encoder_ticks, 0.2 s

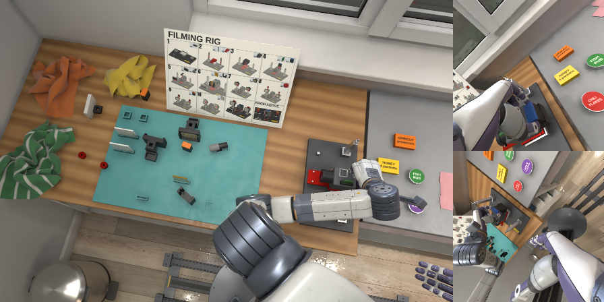R joints 39 64 -60 111 -58 65 -100, 364 -130 278, -47 88 4, 19 15 -97, 96, tips 15 -12 123, 21 106 124, 4 106 125, -13 107 122, -28 104 102. L joints 12 9 -37 107 -22 -101 69, 482 124 117, 0 2 -100, -78 -62 -1, 21, tips 16 -21 124, 16 -70 125, 6 -45 62, -10 -42 56, -22 -42 51. Torso joints 903. Base. Camera 15 219 1139, 21 23 -95, 74 -68 0
2491,2781,1369,3312,1388,2786,911,96,15,-12,123,21,106,124,4,106,125,-13,107,122,-28,104,102,2189,2151,1624,3260,1796,902,2833,21,16,-21,124,16,-70,125,6,-45,62,-10,-42,56,-22,-42,51,903,0,0,2048

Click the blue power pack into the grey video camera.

2492,2781,1369,3312,1388,2786,913,96,15,-12,123,21,106,124,4,106,125,-13,107,122,-28,104,102,2185,2152,1623,3254,1796,908,2836,6,18,-44,118,19,-47,118,6,-45,62,-11,-43,56,-21,-41,52,903,0,0,2048
